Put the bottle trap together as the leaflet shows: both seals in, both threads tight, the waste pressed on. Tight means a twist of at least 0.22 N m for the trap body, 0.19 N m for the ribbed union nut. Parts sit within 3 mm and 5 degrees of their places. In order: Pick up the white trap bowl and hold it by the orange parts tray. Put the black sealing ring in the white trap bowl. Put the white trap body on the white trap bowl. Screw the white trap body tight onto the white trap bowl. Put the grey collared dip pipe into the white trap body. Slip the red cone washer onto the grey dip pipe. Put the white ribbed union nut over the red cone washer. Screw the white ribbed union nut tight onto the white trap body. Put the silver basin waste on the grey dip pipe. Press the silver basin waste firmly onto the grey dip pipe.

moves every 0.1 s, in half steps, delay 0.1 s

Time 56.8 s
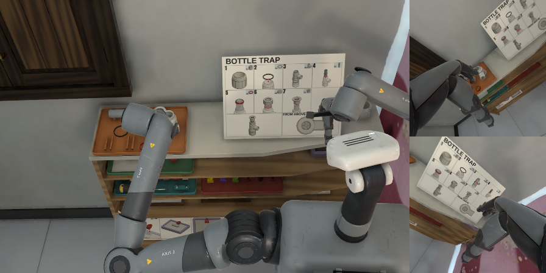C549 R574766483500600500508500600096t517487622i529606624m506607625r482607621e655745440 L451763475499600499492499400096t517513622i529394624m506393625r482393621e437764376

hold
R500494500 L500494500
R500482500e500482500 L500482500e500482500
R500466500e500466500 L500466500e500464500
R501452498e500454500 L501452498e499456502
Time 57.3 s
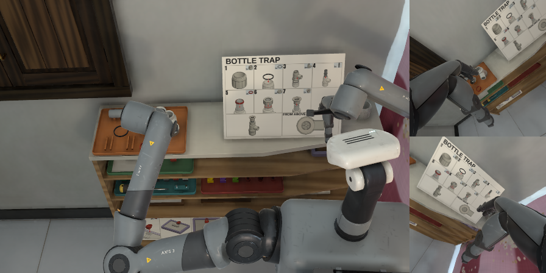C549 R574763483500600500508500600096t517487622i529606624m506607625r482607621e655744441 L451760475499600499492499400096t517513622i529394624m506393625r482393621e437762377

R501450498e499456502 L501450498e499458504
R500454500e500458500 L500454500e500458503
R500458500e500456500 L500458500e500456500
R500460500e500458500 L500460500e501458498
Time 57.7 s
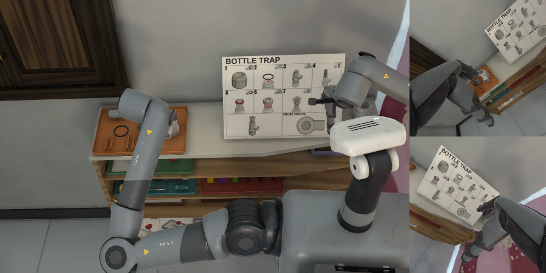C549 R574752483500600500508500600096t517487622i529606624m506607625r482607621e655734441 L451749475499600499492499400096t517513622i529394624m506393625r482393621e437753377

R500460500e500460500 L500462500e501460498
R500470500e501464498 L498470499e502462494
R500486497 L500486497
hold
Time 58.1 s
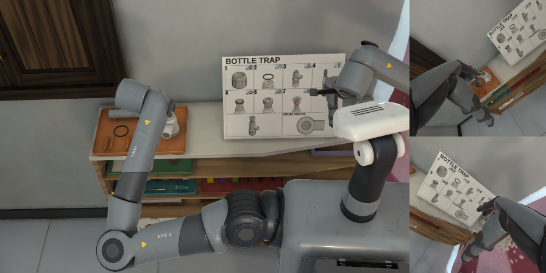C549 R574745483500600500508500600096t517487622i529606623m506607625r482607621e655725441 L451742475499600499492499400096t517513622i529394623m506393625r482393621e437744377

L502500501
R500498503
hold
hold
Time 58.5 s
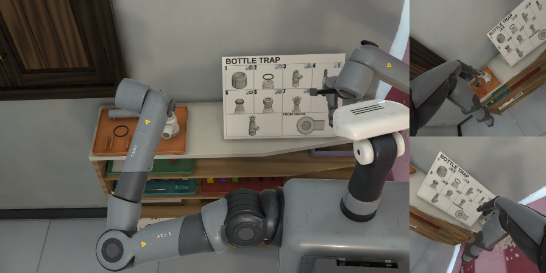C549 R574745483500600500508500600096t517487622i529606623m506607625r482607621e655725440 L451742475499600499492499400096t517513622i529394623m506393625r482393621e437743376

hold
hold
hold
B500500502
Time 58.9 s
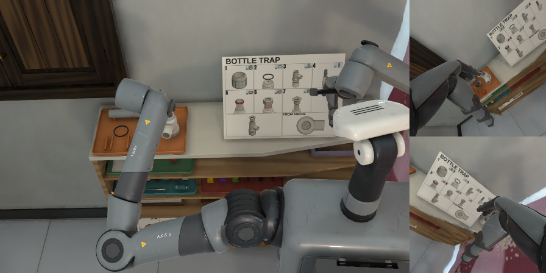C549 R574745483500600500508500600096t517487622i529606623m506607625r482607621e655725440 L451742475499600499492499400096t517513622i529394623m506393625r482393621e437743376

B500500508
B500500517
B500500527
L497500497 B500500536
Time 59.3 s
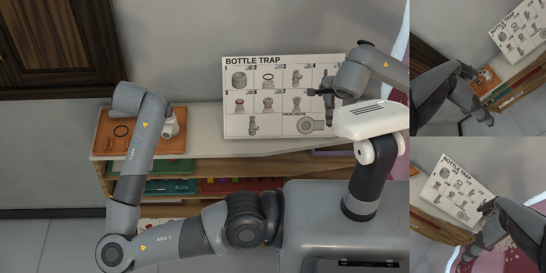C549 R571745483500600500505500600096t517487622i529606623m506607625r482607621e654725442 L448742472499600499495499400096t517513622i529394623m506393625r482393621e437743374

R496500499 B500500543
L497500497 B500500550
B500500557
B500500563
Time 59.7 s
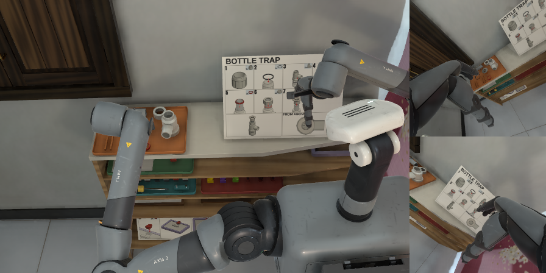C549 R553745483500600500491500600096t517487622i529606623m506607625r482607621e643725453 L434742455500600499509499400096t517513622i529394623m506393625r482393621e436743358

R498498499 B500500568
L498500499 B500500573
B500500578
L500500497 B500500580
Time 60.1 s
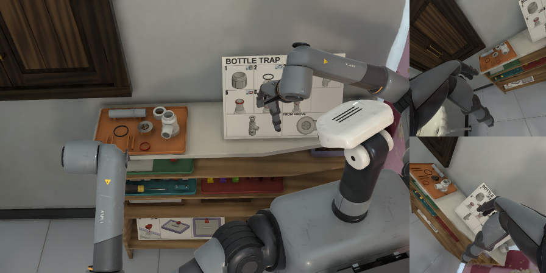C549 R528745479500600500471500596096t517487622i529606623m506607625r482607621e622725468 L417742427500600499529499404096t517513622i529394623m506393625r482393621e439743333

B500500583
L501498498 B500500583
B500500584
B500500582
